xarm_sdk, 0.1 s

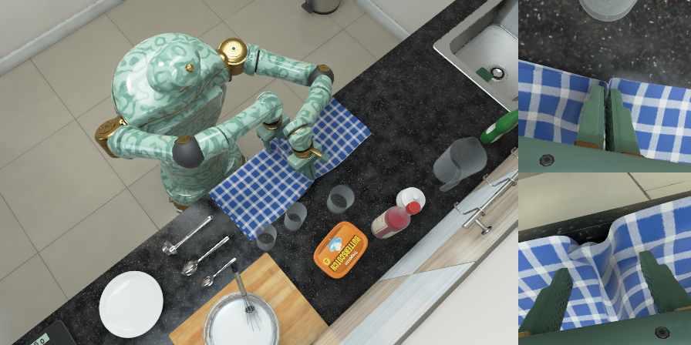R 425 183 44, 23 1 -97, -1 100 1, 65. L 592 189 58, 44 -1 -90, -1 -100 1, 4. Camera 807 -209 1280, -26 21 -94, 64 77 -1
right.set_servo_cartesian([424.8, 183.0, 43.6, 179.6, 13.2, -179.8])
right.set_gripper_position(500)
left.set_servo_cartesian([592.4, 189.2, 57.8, 179.5, -26.1, -0.4])
left.set_gripper_position(32)

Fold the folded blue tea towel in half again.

right.set_servo_cartesian([428.8, 184.2, 37.1, 179.5, 13.2, -179.8])
right.set_gripper_position(477)
left.set_servo_cartesian([592.6, 189.2, 57.5, 179.5, -26.1, -0.4])
left.set_gripper_position(42)
